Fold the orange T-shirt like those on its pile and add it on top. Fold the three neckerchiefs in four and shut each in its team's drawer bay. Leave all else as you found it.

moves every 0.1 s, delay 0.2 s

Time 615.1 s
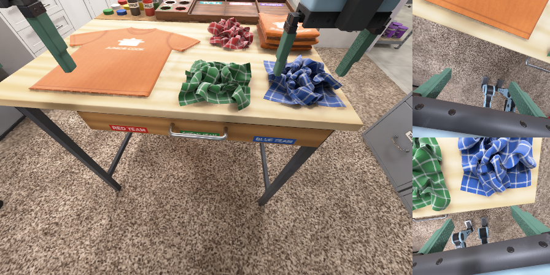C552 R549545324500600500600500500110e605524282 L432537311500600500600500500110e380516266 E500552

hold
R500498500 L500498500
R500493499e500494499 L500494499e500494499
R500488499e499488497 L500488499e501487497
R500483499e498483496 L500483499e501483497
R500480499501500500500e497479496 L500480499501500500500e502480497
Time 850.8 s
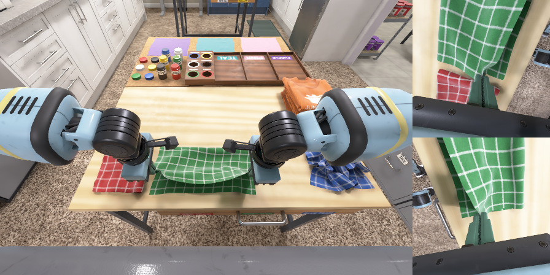C553 R534617302500599514499486599002e608542289 L460617303500599514502514401002e387541283 E500553

R499514493 L500514492
R500512496499500500500 L500512495499501500500
R500510497497500500500 L500511497498500500500
R500509499497500500500 L500510499497500500500
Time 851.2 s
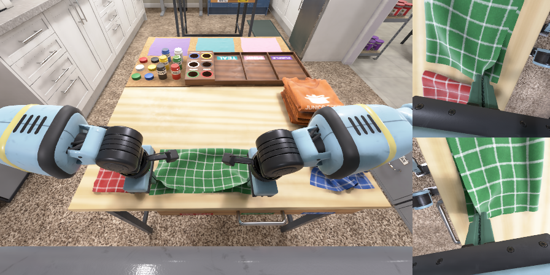C553 R534623298500599513499487599002e608546289 L460623300500599513502513401002e387545283 E500553

R500508499497500500500 L500507500497500500500
R501505500 L500504500498500500500
R500501500499500500500
R500500500
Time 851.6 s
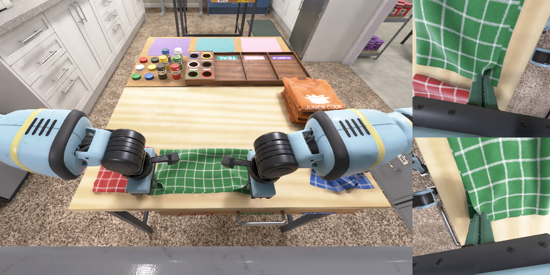C553 R534626298500600509499491600002e608548289 L460627299500600509502509400002e388547283 E500553

hold
L500500500499500500500
R500502500497500500500e498497501 L501503500497500500500
R499504500494500500500 L501505500495500500500
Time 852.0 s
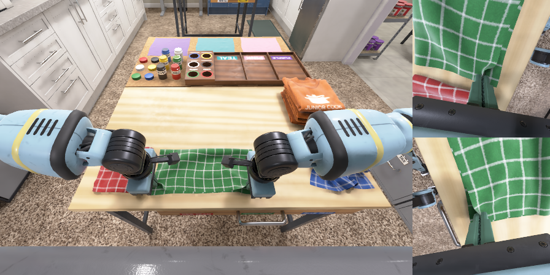C553 R534626298500600509499491600002e608548289 L460627299500600509502509400002e388547283 E500553

R499504501493500500500 L500505500493500500500
R499503500494500500507 L500503501493500500506
R500502499496500500500 L500502500
L499502499
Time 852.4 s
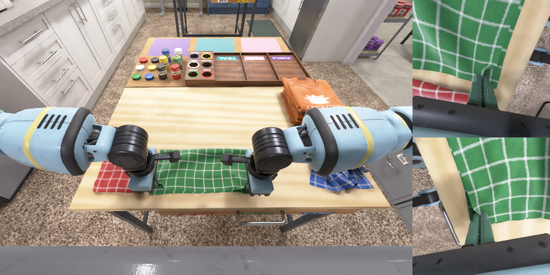C553 R534628298500600500499500600008e606548290 L460629300500600500502500400003e389548284 E500553

R501501499500500500497
hold
R500501500500500500507
R500501500
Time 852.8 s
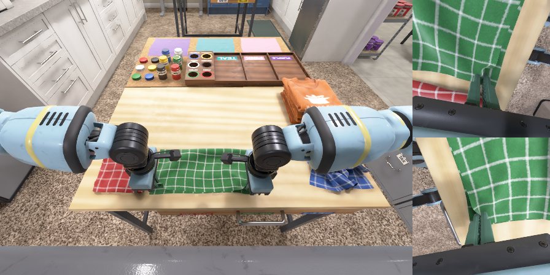C553 R534628298500600499499501600002e606548290 L460629299500600499502499400006e389548284 E500553

hold
R500501500500500500506 L499502499499500500508
R500501499 L499502498
R500501498500500500508 L499502497500500500512
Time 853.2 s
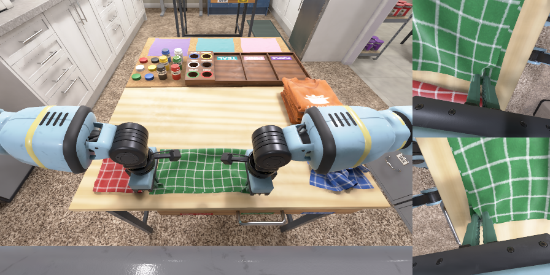C553 R534628298500600498499502600014e606548290 L460629299500600499502499400010e389548284 E500553

R500501497 L500502496e501498501
R500500497500500500507 L500502496500500500507
R500500496 L500502495
R500500496500500500507 L500502495499500500506
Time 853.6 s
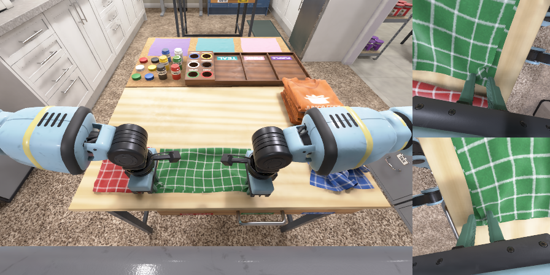C553 R534628296500600499499501600029e607548290 L460628298500600499502499400029e389547284 E500553

R500500495 L500502494
R500501495500500500507 L499502494500500501507
R500501495 L499502494
R500500495 L500501495
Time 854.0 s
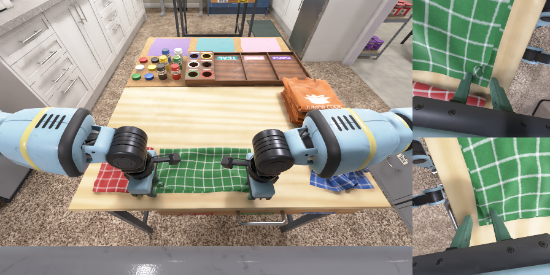C553 R534628295500600499498501600042e607549290 L460628296500600499501499400041e389547284 E500553

R500499495 L500499494
R501497495 L500497494500500500500
R501494495501500500500 L500494495
R500492494 L500492494501500500500
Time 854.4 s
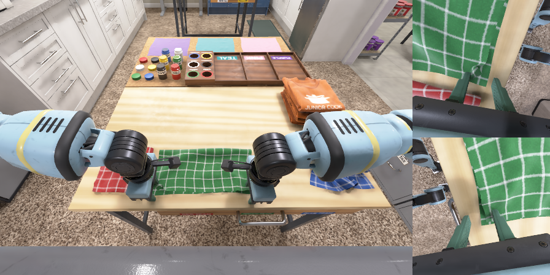C553 R534627292500600499498501600043e607549289 L460628293500600499502499400042e389547284 E500553

R500491493501500500500 L500491492
R500489492 L500490490
R500487492 L500488490
R501486494e501489500 L501486493
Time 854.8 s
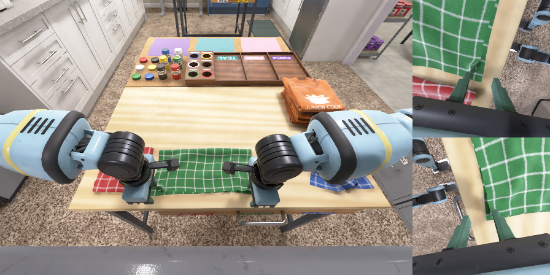C553 R534623289500600500499500600043e608547289 L460624290500600500502500400042e387545283 E500553

R502484499500505500500 L504484500500504500500
R503482503500509500500 L506482506500508500500e505486503
R506480509500511500500 L510479514500509500500e509483506
R508481513499511500500 L512480518500508500500
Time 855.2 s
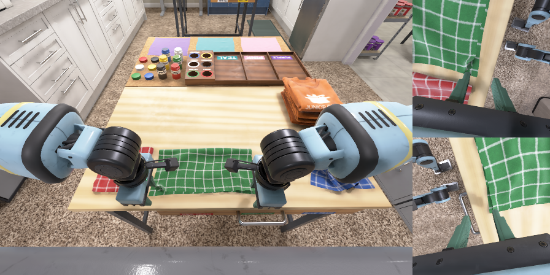C553 R535616288500600501505499600043e610542288 L462617290500600500496500400042e388541283 E500553

R506488509499507500500 L508488512499505500500
hold
hold
hold
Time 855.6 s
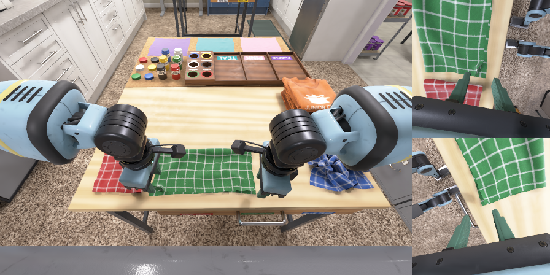C553 R537611292500600500516500599043e612539286 L465611295500600500488500401042e391537285 E500553

R501501501500503500500 L496508506500497500500
R501501502500506500500 L493515511500495500497
R501500502500508500500 L493518512499494500507
R501500502500508500500 L494517510499494500500
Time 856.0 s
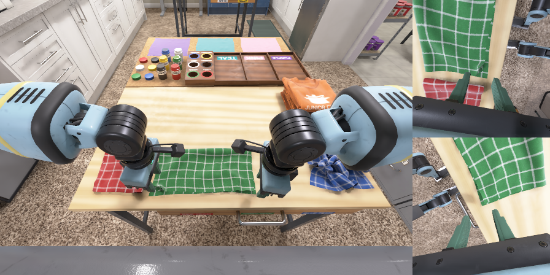C553 R537611292500600500519500598043e612539286 L464613296500600500491500400042e390538285 E500553

R501500502500508500500 L496517507500494500500
R500500502500508500500 L497515505500494500500
R500500502500508500500 L498516503
R500500502500508500500 L499517502500499500503
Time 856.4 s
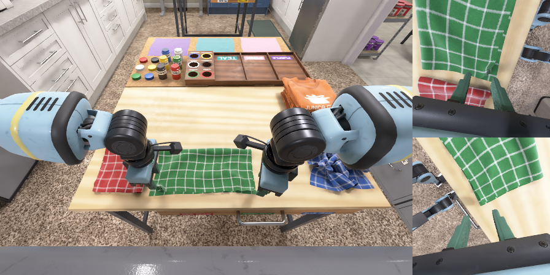C553 R538611293500600500531500595043e613539286 L462621300500600499500499400039e390543285 E500553

R501500502500509500500 L500515501e503505502
R501500501500509500500 L500511500
R501500501500510500500 L501506499
R501501502500512500505 L501503498500500500508
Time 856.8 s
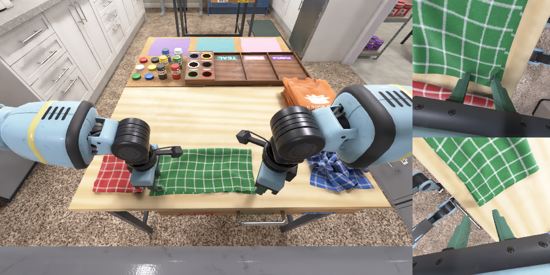C553 R538611294500600500545500589043e613540286 L461628301500600498502498400042e391546285 E500553

R501502503500512500500 L500502496
R500502503500512500500 L500502495500500500506
R500501502500513500500 L500502494
R500501502500513500507e498498501 L500502494499500500506
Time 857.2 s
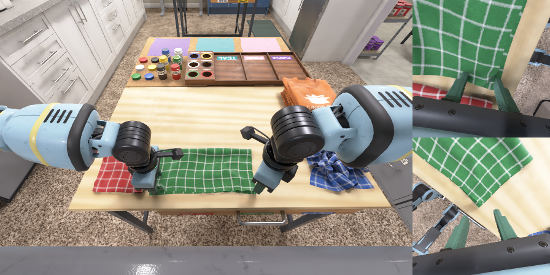C553 R538611295500600500558500581048e613541286 L462628300500600499502499400055e391547285 E500553

R500502502500512500500 L500502494
R499502502500512500500 L500500496
R499503502500513500500 L501494498500501500500
R499503501500513500500 L502486499500502500500
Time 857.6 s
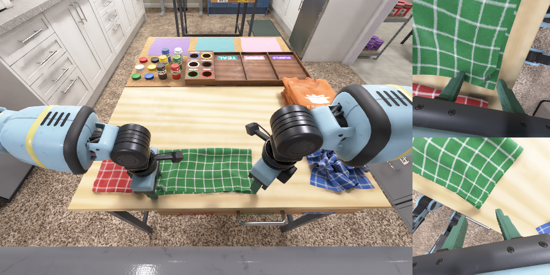C553 R538612296500600500575500567055e613541286 L462628298500600499502499400062e390547285 E500553

R498503501500513500500 L503479501501502500500
R498503502500513500500 L505476503501503500496
R498503502500513500500 L507479506500507500500
R498502501500512500500 L511483510500512500492e510487506
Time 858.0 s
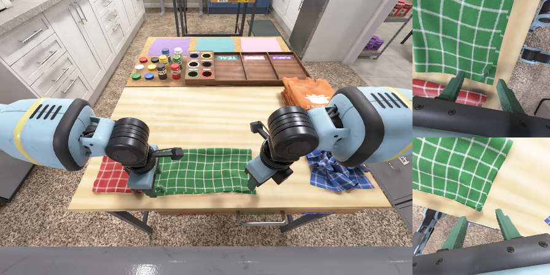C553 R537613296500600500586500550055e612542286 L463620298500600500498500400062e390543285 E500553

R498502501500510500500 L515487516500514500500e517489510
R498502501500510500500 L520490521500514500488
R498502501500511500500 L525492526500513500500
R498501502500510500500 L527490528500512500500
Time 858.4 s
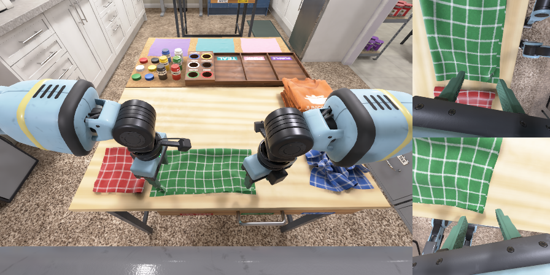C553 R537614297500600500594500535055e611543287 L470614304500600500479500402055e397539289 E500553

R499502501500506500500 L517495517500508500500
L505498505
hold
L499500500
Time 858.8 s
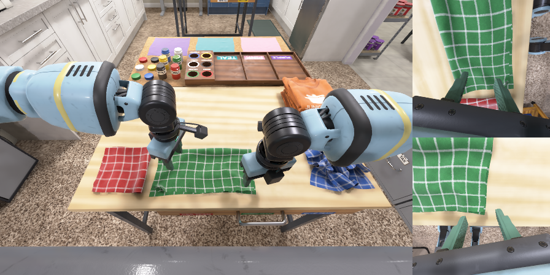C553 R536615297500600500597500526055e611544287 L477611312500600500467500405050e404538293 E500553

L502501502500501500500
R500501499500502500500 L514502511500508500500
R499501499500504500500 L527502521500515500497
R499502499500504501500e499498500 L533502525500518500507e536502512
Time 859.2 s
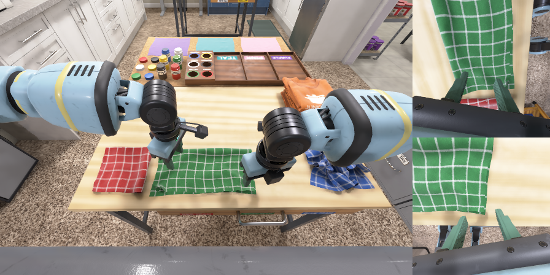C553 R536615297500600500597500524055e611544287 L479611314500600500463500407050e407539294 E500553

R499503499500504501500 L533503525500518500500e537502510
R498502499500505501500 L531503523501518500500
R498503498499505501500 L530504520501518500496
R499503499500504501500 L530503514501518499500
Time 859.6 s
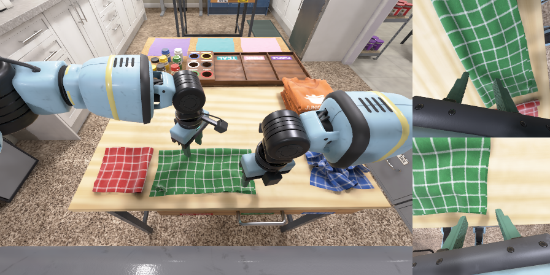C553 R535616297499600500598501518055e611544287 L493613325500600500439500421047e423541299 E500553

R499503500500504500500 L529502508500518499500
R498503501500504500500 L529503504500518500506
R498503501500503501500 L529505501501517500500e530503500
R499504501500503501500 L532506500501517500500e532503498
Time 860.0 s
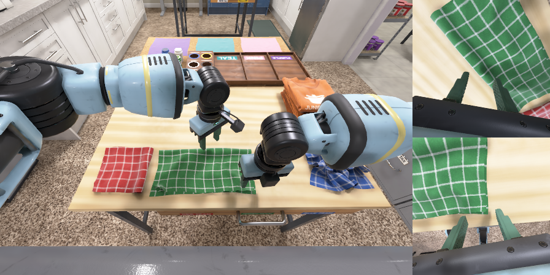C553 R535617297499600500599501512055e610545287 L505614330500600499421500438047e433543300 E500553

R499504501500503501500 L534506500500517500500
R498504501500503501500 L533508498500517500500
R498504501500503501500 L531508498501517500500
R498504502500502501500 L528507499501517499500
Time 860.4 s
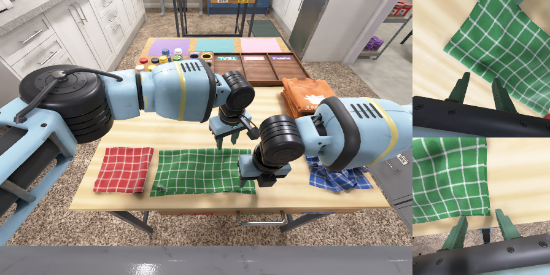C553 R534620297497600500600503507055e610547288 L520618330500600499407500464043e452547299 E500553

R499504502500502501500 L524508499500517499500
R499505501500503501500 L518509500500517500500
R499508500500503501500 L512511500500516500500
R500512500 L506515500501509500500
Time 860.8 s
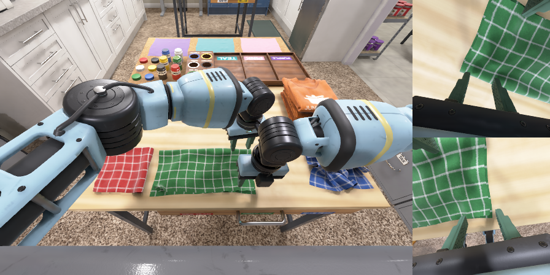C553 R533622298495600500600505503055e610549288 L531621329500600499401500490043e463551296 E500553

R500515500 L502517500501503500500
R500515501 L501516499e504506498
R500512501500500500495 L501512500500500500496
R500507500500500501500 L500507500
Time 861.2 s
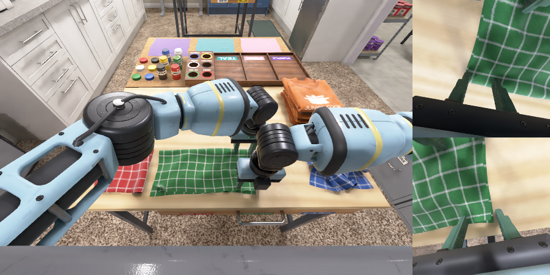C553 R533627298495600500600505502055e610552287 L533628329500600500400500498043e467555294 E500553

R499502500500500501491 L499504500500500500497
R497501500 L498504500
R495501500500500502495 L497504500500499500496
R495501500 L496504500
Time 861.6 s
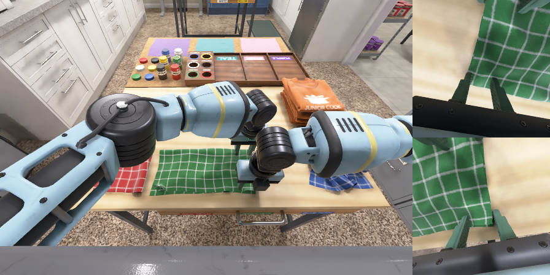C553 R533629298495600500600505502046e609553288 L533629329501600500400501499037e467555294 E500553

R495502500500500502494 L496504500500500501496
R495502500500500502500 L496504500
R494502500500500503493 L495504500499500501495
R493502500 L494504500
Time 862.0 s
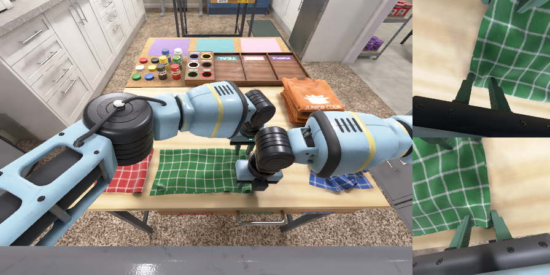C553 R532629298494600500600506502037e609553288 L532629329501600501400501499030e465555295 E500553

R493502500500500503494 L495504500500500500496
R494502501 L495504501
R495502501500500503493 L495504501500499501495
R494502501 L495503501
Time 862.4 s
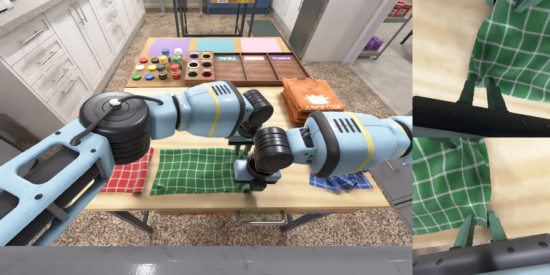C553 R531629298492600500600508501028e609554288 L531629329501600500400501499022e464555296 E500553

R495502500500500503494 L496503501499500501496
R495503500 L496503501
R496503501500500502494 L497503501500500500495
R495503500500500503500 L497503501
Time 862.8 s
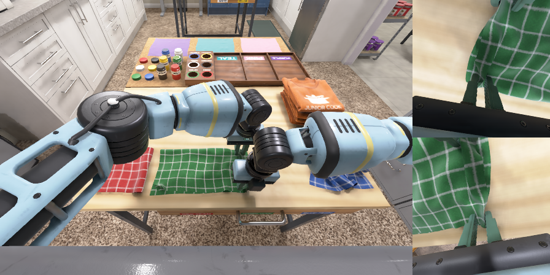C553 R529629298490599500599510501018e609554288 L530629329500600500400500499014e463555296 E500553

R495502500500500503496 L496503501500499501497
R494503500 L496503500
R495503501500500502500 L496503500
R496503501500500502500 L496504501500500500500
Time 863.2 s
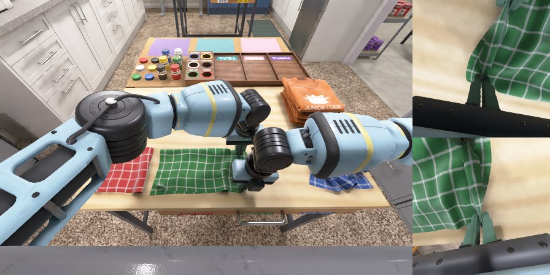C553 R528629298487599500599513501007e609555288 L529629329500600500400500498005e462555296 E500553

R495503501500500503500
R495503501 L497504501500500500490
hold
L497504501
